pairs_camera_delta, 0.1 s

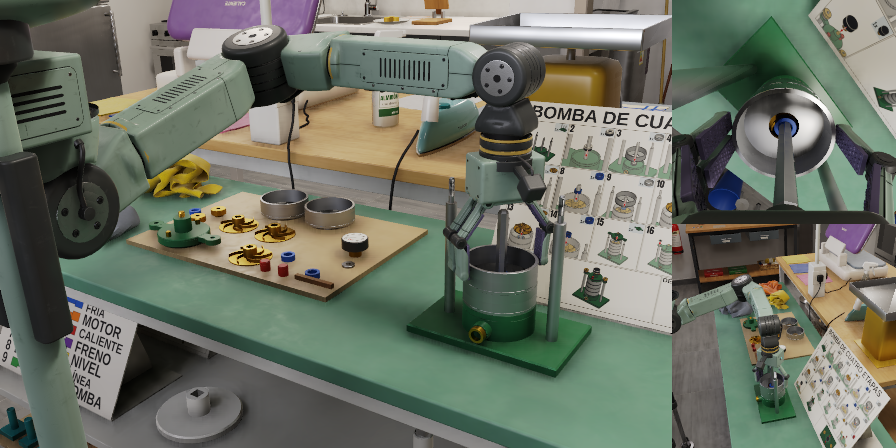R 215 51 936, 4 93 36, 97 -12 20, 102. Base. Camera 495, -4 -93 -36

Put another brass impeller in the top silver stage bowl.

position x=+0 y=+0 z=+0 rotation rx=+0.0 ry=+0.0 rz=-0.2 grip=+4 | base forward=+0 left=+0 turn_left=+0.0
